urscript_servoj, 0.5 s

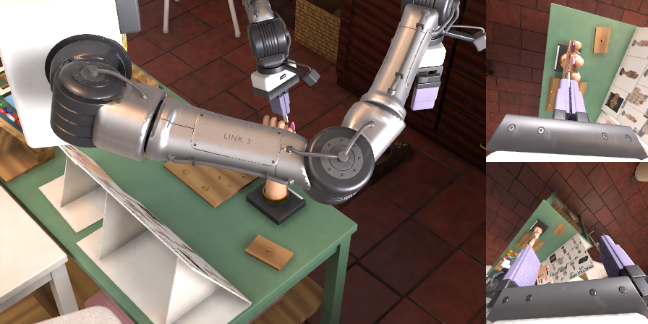R joints 75 21 -56 84 71 -115 54, 590 -122 560, 0 0 -100, 0 -100 0, 94. L joints 78 45 -114 121 56 -56 -147, 407 151 306, 15 -20 -97, -81 -59 0, 1. Torso joints 621. Camera 157 -1083 1350, 9 71 -69, 99 -14 -2
servoj([1.3060, 0.3693, -0.9798, 1.4599, 1.2393, -2.0149, 0.9406]) # right
rq_move(0) # right
servoj([1.3686, 0.7777, -1.9896, 2.1132, 0.9796, -0.9702, -2.5600]) # left
rq_move(253) # left
set_torso([0.621])

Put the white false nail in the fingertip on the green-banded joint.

servoj([1.3606, 0.7738, -1.9915, 2.1063, 0.9718, -0.9657, -2.5577]) # left
rq_move(255) # left
